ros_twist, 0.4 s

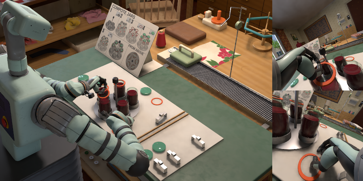R 426 -75 6, 0 43 -90, 100 1 0, 8, tips 15 25 91, 15 54 92, 5 36 63. L 433 64 152, 62 -13 -77, -73 -47 -51, 0, tips 16 -31 90, 17 -43 92, 6 -37 53. Base. Camera -345 -1130 1195, 50 62 -60, 77 -63 -1

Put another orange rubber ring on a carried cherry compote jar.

right_twist: {linear: {x: 0.000, y: 0.000, z: -0.002}, angular: {x: 0.00, y: 0.00, z: 0.00}}
right_gripper: {position: 0.009}
right_thumb: {thumb_x: 0.000, thumb_y: 0.000, thumb_z: 0.000}
right_index: {index_x: 0.000, index_y: 0.000, index_z: 0.000}
right_middle: {middle_x: 0.000, middle_y: 0.000, middle_z: 0.000}
left_twist: {linear: {x: -0.001, y: 0.000, z: -0.005}, angular: {x: 0.00, y: 0.00, z: 0.00}}
left_gripper: {position: 0.000}
left_thumb: {thumb_x: -0.002, thumb_y: 0.003, thumb_z: 0.003}
left_index: {index_x: -0.003, index_y: 0.000, index_z: 0.003}
left_middle: {middle_x: 0.000, middle_y: 0.000, middle_z: 0.003}
cmd_vel: {linear: {x: 0.000, y: 0.000}, angular: {z: 0.000}}
